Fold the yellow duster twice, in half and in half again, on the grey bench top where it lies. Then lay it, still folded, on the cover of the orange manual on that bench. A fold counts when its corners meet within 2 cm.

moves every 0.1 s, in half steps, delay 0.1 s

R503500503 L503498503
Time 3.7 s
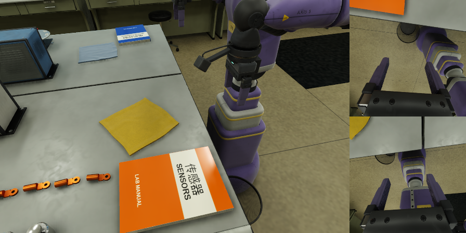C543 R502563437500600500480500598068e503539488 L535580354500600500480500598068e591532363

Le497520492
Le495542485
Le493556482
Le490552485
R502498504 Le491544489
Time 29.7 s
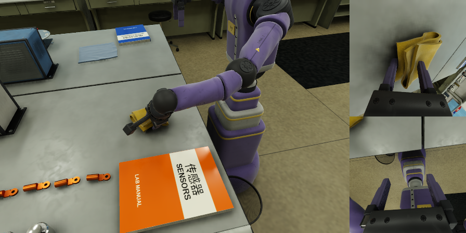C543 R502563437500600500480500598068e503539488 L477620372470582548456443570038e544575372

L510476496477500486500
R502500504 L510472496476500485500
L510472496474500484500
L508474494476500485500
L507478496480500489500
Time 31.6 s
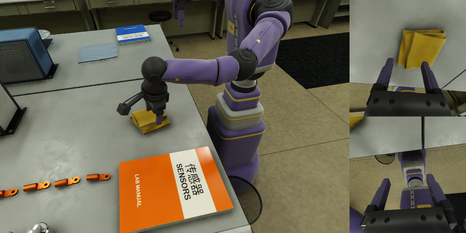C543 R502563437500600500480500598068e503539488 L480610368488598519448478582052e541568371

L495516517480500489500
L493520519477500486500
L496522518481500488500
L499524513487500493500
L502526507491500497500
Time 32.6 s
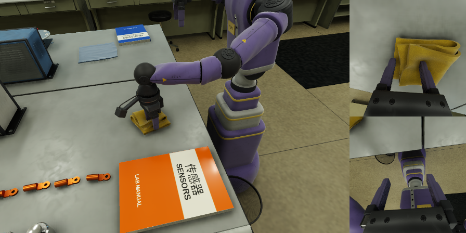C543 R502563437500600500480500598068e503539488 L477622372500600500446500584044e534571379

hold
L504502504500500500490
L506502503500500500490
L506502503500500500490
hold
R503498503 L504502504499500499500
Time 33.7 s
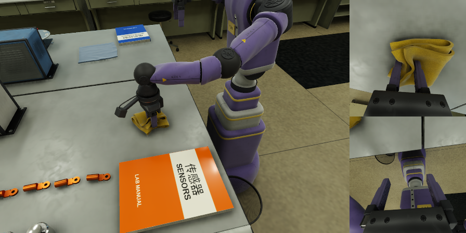C543 R502563437500600500480500598068e503539488 L477622372500600500447499585016e534571379

L506502503499500499492
L504502501499500499493
L504502501500500500494
L506502503500500500494
L506502503500500500495
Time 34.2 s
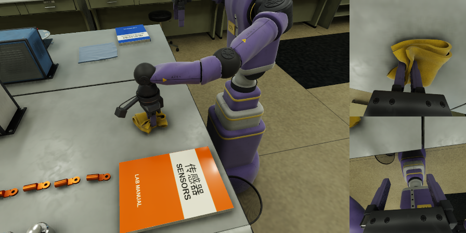C543 R502563437500600500480500598068e503539488 L477622372499600500447499585010e534571379

L506502503499500499495
L506502503499498499495
hold
L506502503500500500500
hold
hold
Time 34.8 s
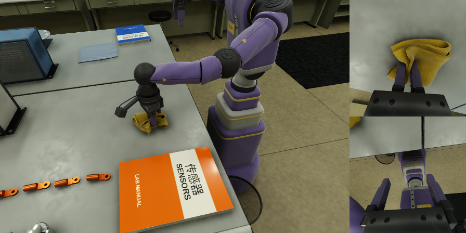C543 R502563437500600500480500598068e503539488 L477622372500600500447500585009e534571379

L507500498490498493516
L510498496480498486500
L510498496476500485500
L508496497476500485500
L507494501474500484500
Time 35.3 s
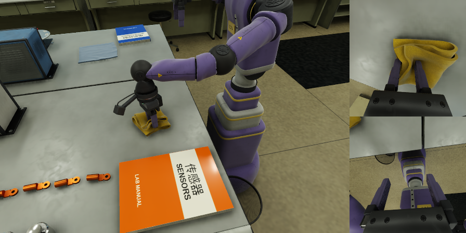C543 R502563437500600500480500598068e503539488 L478622371508599487447516584025e531570382

L506496503476500485500
L506496503484500490500
hold
hold
L507498501
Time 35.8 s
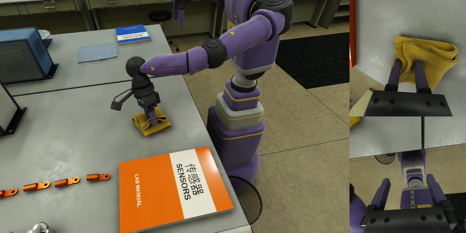C543 R502563437500600500480500598068e503539488 L478621371517595474449531580025e526568388

L509494503500500500490
L507490504500500500490
L506490503500498500490
L506490503
L507492504
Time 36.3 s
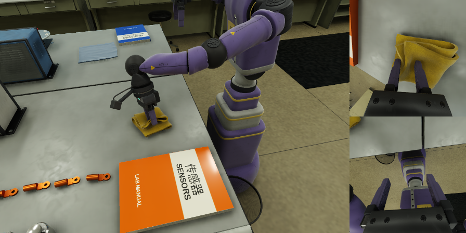C543 R502563437500600500480500598068e503539488 L478619371517595474449531580025e526568388

hold
L507498504500500500490
L507498504500500500492
L507496504500502500492
L506496503499502501494
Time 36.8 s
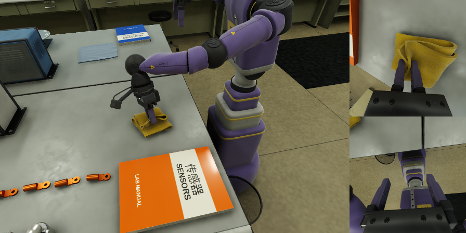C543 R502563437500600500480500598068e503539488 L478619371517595474449531580006e526568388

hold
hold
L507498504
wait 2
L506498503500500500490
hold
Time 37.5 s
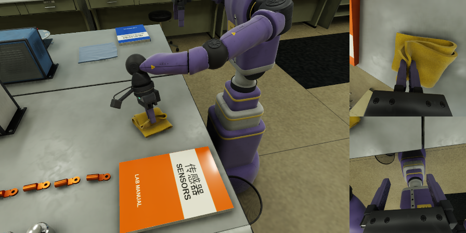C543 R502563437500600500480500598068e503539488 L478619371517595473449532580005e527568387

hold
L504484507509498505500
L503470508519498512500e509482476
L503460508524500515500e516480469
L504456510529500516500
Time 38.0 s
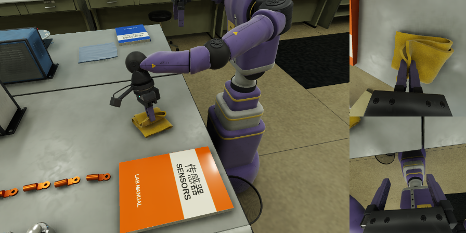C543 R502563437500600500480500598068e503539488 L477616371513597480448524582004e528566384

L504464507532500519500
L506478500532500519500
L512500490532500519500
L518520484529500519500
L517532485524500518500
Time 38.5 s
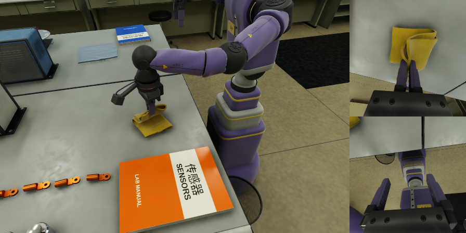C543 R502563437500600500480500598068e503539488 L478609371496600508446491584004e537565374

L514536488522500515500
L510532493520500514500
L507528498517500511500
L506516500
L506504503503500503500
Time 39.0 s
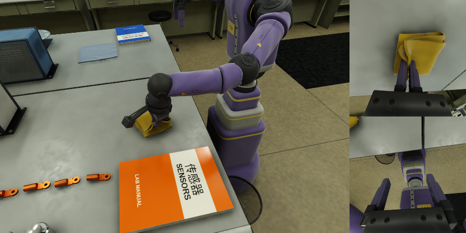C543 R502563437500600500480500598068e503539488 L481619367483595528449467580004e544571370

L504498504
hold
hold
L502496507
L499496510500500500523
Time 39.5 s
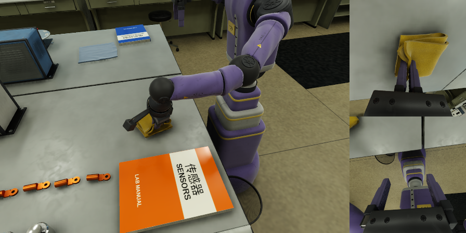C543 R502563437500600500480500598068e503539488 L481619367482594529450466579004e544572370

L500498508
hold
hold
L506494503
L508480500
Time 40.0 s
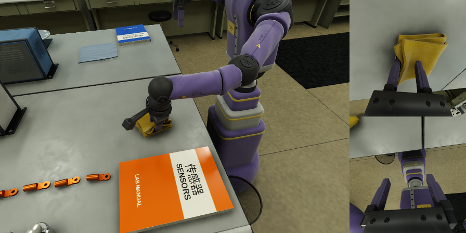C543 R502563437500600500480500598068e503539488 L480619368482594529450466579027e543572370

L510464496500500500524
L507460496497500497500
L503464500491500495500
L500474506487500493500
L499482507486500492500
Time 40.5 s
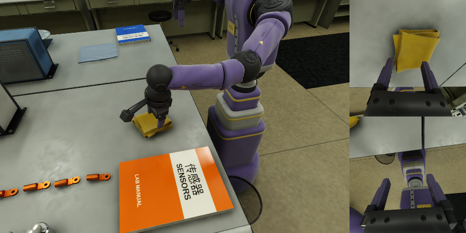C543 R502563437500600500480500598068e503539488 L481611366484596525449471581051e543568369

L500490506
L502496504497500497500
L504496504
hold
hold
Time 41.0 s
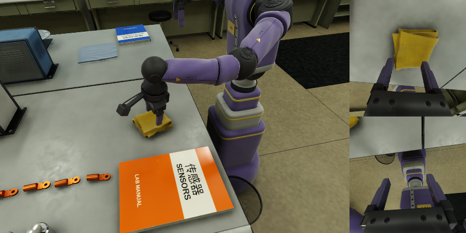C543 R502563437500600500480500598068e503539488 L480609367488597520448477582051e541567370

L504520504
L504542504
L504544504500500503500
L504538504
L506532503
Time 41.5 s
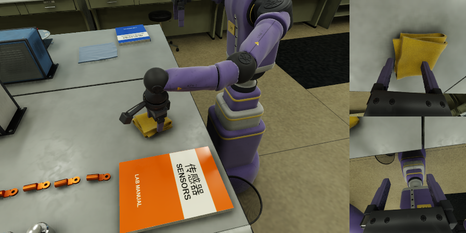C543 R502563437500600500480500598068e503539488 L480618367487597520448476582051e542570371

L503530503
L503520503
L504508504500500500460
L504506504500500500460
L504508504500500500460
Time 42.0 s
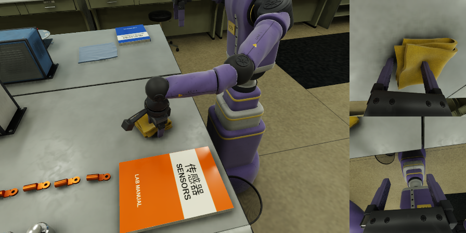C543 R502563438500600500480500598068e503539488 L480623367487597520448476582051e541572372

L503508506500500500460
L502506507500500500490
L506506503500500500490
L507510501500500497494
L506510503500500497493
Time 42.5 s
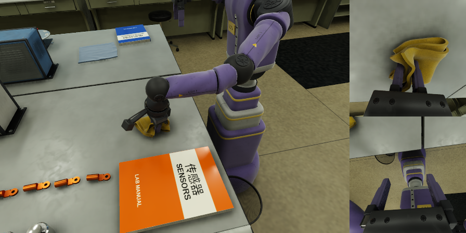C543 R502563438500600500480500598068e503539488 L480623367486597520448476582011e541573373

L506510500499500499495
L506510500499500499495
L506510503499500499495
hold
hold
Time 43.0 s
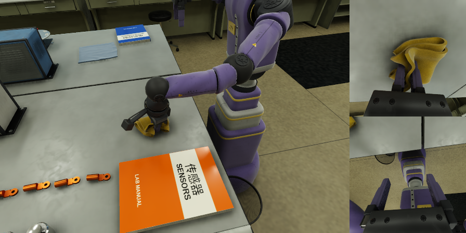C543 R502563438500600500480500598068e503539488 L480623367486597520449476582010e541573373

hold
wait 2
L503486506503496500500
L500460511509494503500
L499444510511492505500
L501436501513486510500
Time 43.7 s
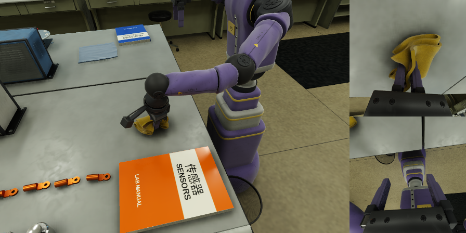C543 R501563437500600500480500598068e503539488 L479618368485596524447472580010e542572372

L505430489517476514500e524474478
L508430474519466518500e531478474
L510444460516462515500
L514464450512462511500
L518480440506458508500
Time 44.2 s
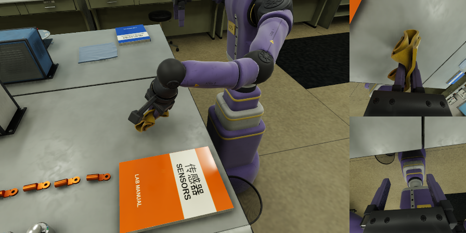C543 R502563437500600500480500598068e503539488 L481601360465589530432454558010e550567365

L522490430502454507500
L524494423502452507500
L525496419502452507500
L525498419500452506500
L525498419500450506500
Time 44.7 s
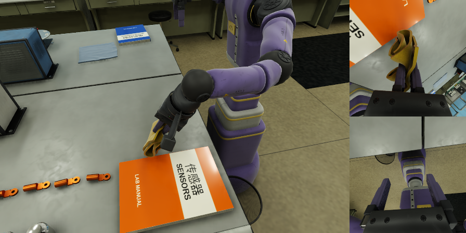C543 R502563437500600500480500598068e503539488 L486599339450586513418448524009e559565361

L528498419500450506500
L527498423499452504500
L524504437499460504500
L520516456500470503500
L518536478499480501500
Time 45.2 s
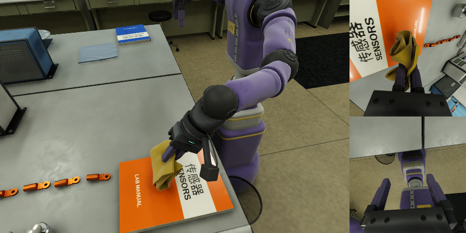C543 R502563437500600500480500598068e503539488 L492600318445583492418444489009e561564360

L518550498499488501500
L521550507500494500500
L524542509
L523536511
L520528508
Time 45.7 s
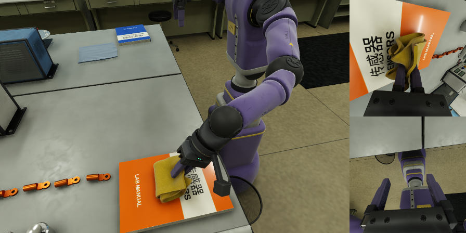C543 R502563437500600500480500598068e503539488 L497613317446583487419444483009e565568360

L511514505
hold
L503498506
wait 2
L503498506500500500529
hold
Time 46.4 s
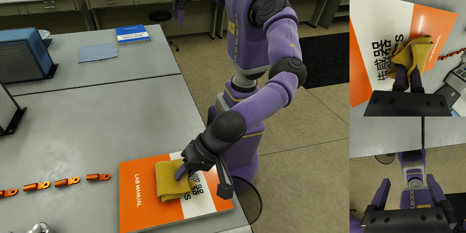C543 R502563437500600500480500598068e503539488 L499616317446583487419444483009e567569360

hold
hold
hold
hold
L510494504
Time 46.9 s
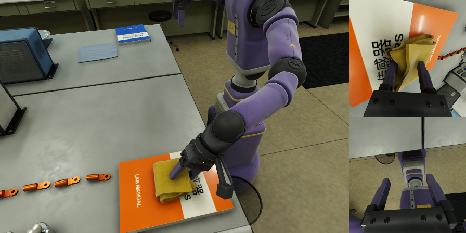C543 R502563437500600500480500598068e503539488 L499616317446583487419444483037e567569360

L524484507e521484492
L533472509501500496514e530474492
L531462511504500487500
L527456509505500480500
L527450509504500479500
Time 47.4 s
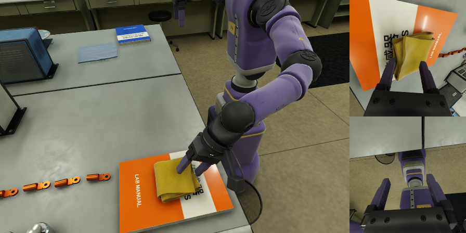C543 R502563437500600500480500598068e503539488 L505610318451587489415450482051e573564358

L531442511504500482500
L538434512505500486500
L538434512503500489500
L534444511501500493500
L526460508501500496500
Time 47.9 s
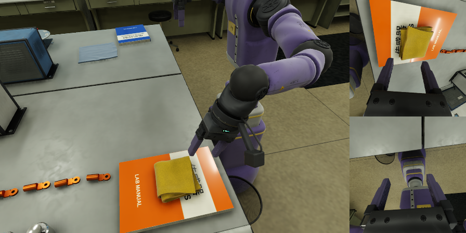C543 R502563437500600500480500598068e503539488 L513594320464593492409463480052e575558357

L514480505
hold
hold
hold
L493522496499494501488
L486546486499490504500
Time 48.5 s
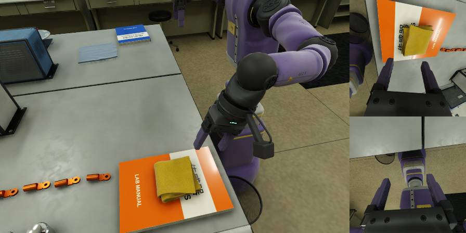C543 R502563437500600500480500598068e503539488 L515591321465594492409465480052e577556357

L481560482499486504500
L480564481499484504500
L481558482497486506500
L486550486496488504500
L487542493497492503500
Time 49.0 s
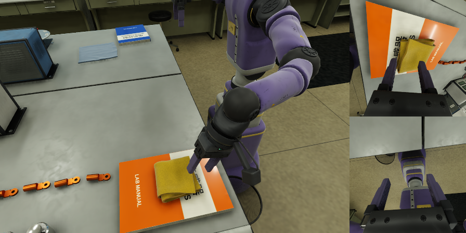C543 R502563437500600500480500598068e503539488 L510606315463592488413461469040e570563358

L487534496
L489532497
L492530500
L496518502
L500506503
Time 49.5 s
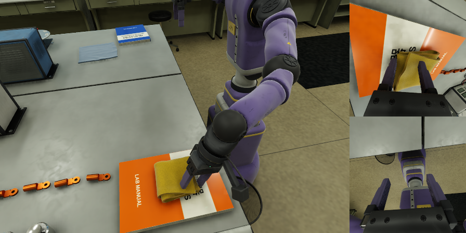C543 R502563437500600500480500598068e503539488 L506617312463592486415460466040e563568360

hold
hold
L502500504
hold
hold
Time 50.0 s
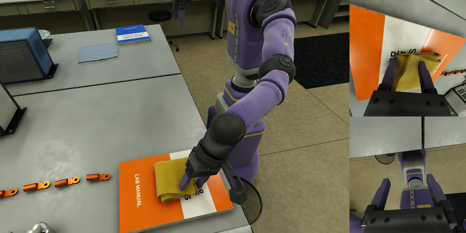C543 R502563437500600500480500598068e503539488 L505618312463592485415460466040e561568361

L506500506499500504493
L507502507496500507490
L510502507496500507500
L509504508496500507500
hold
